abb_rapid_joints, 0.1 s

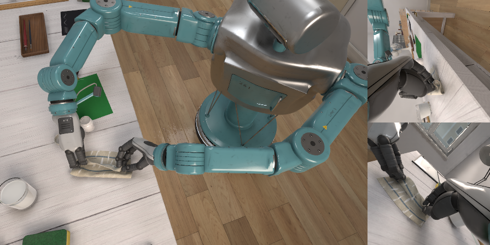R joints -42 110 71 86 122 -43 -33, 701 -369 777, 21 16 -97, 78 57 26, 0, tips 15 43 122, 21 55 124, 4 54 124. L joints 117 -13 -85 51 112 -39 -92, 668 -258 773, 60 -45 -66, 60 80 -1, 0, tips 15 -42 123, 21 -56 125, 4 -55 125. Torso joints 7. Camera 840 -50 1430, -49 -16 -86, -42 91 7
T_ROB_R: MoveAbsJ [-42.5,110.2,71.4,85.6,122.0,-43.2,-32.8], vmax, fine, tool0;
T_ROB_R: g_MoveTo 0.0;
T_ROB_R: Set_thumb [15.2,43.2,122.4];
T_ROB_R: Set_index [20.8,55.4,124.4];
T_ROB_R: Set_middle [4.0,54.5,124.0];
T_ROB_L: MoveAbsJ [117.3,-13.0,-85.3,51.0,111.6,-39.2,-91.6], vmax, fine, tool0;
T_ROB_L: g_MoveTo 0.0;
T_ROB_L: Set_thumb [14.8,-42.3,123.0];
T_ROB_L: Set_index [20.8,-56.3,124.6];
T_ROB_L: Set_middle [4.5,-55.2,124.7];
Set_torso [7.4];

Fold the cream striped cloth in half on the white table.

T_ROB_R: MoveAbsJ [-42.6,110.0,71.4,85.6,122.2,-43.4,-33.2], vmax, fine, tool0;
T_ROB_R: Set_thumb [15.9,48.8,120.5];
T_ROB_R: Set_index [21.0,51.0,123.1];
T_ROB_R: Set_middle [4.1,53.1,123.4];
T_ROB_L: MoveAbsJ [117.3,-13.2,-85.4,51.0,111.4,-39.1,-91.3], vmax, fine, tool0;
T_ROB_L: g_MoveTo 0.5;
T_ROB_L: Set_thumb [15.2,-43.9,122.4];
T_ROB_L: Set_index [20.7,-54.4,123.9];
T_ROB_L: Set_middle [4.5,-55.1,124.7];
